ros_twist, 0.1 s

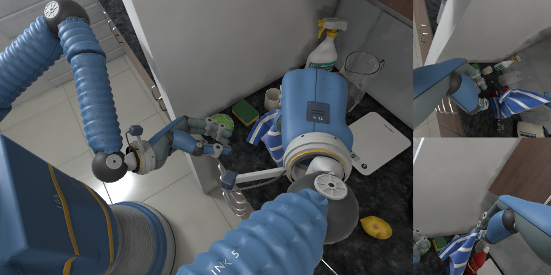R 783 -243 372, 36 35 -86, 61 61 50, 0, tips 25 64 198, 42 80 200, 11 81 200, -18 69 90. L 653 -151 198, 76 -58 -30, -44 -79 43, 33, tips 27 -45 198, 42 -104 200, 11 -104 199, -18 -64 107. Camera 488 -458 865, 17 46 -87, 85 -52 -10

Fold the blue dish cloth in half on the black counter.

right_twist: {linear: {x: 0.000, y: 0.000, z: 0.000}, angular: {x: 0.00, y: 0.00, z: 0.00}}
right_gripper: {position: 0.000}
right_thumb: {thumb_x: 0.000, thumb_y: 0.000, thumb_z: 0.000}
right_index: {index_x: 0.000, index_y: 0.000, index_z: 0.000}
right_middle: {middle_x: 0.000, middle_y: 0.000, middle_z: 0.000}
right_ring: {ring_x: 0.000, ring_y: 0.000, ring_z: 0.000}
left_twist: {linear: {x: 0.032, y: -0.061, z: 0.056}, angular: {x: -0.49, y: 0.43, z: 0.10}}
left_gripper: {position: 0.033}
left_thumb: {thumb_x: 0.000, thumb_y: 0.000, thumb_z: 0.000}
left_index: {index_x: 0.000, index_y: 0.000, index_z: 0.000}
left_middle: {middle_x: 0.000, middle_y: 0.000, middle_z: 0.000}
left_ring: {ring_x: 0.000, ring_y: 0.000, ring_z: -0.012}
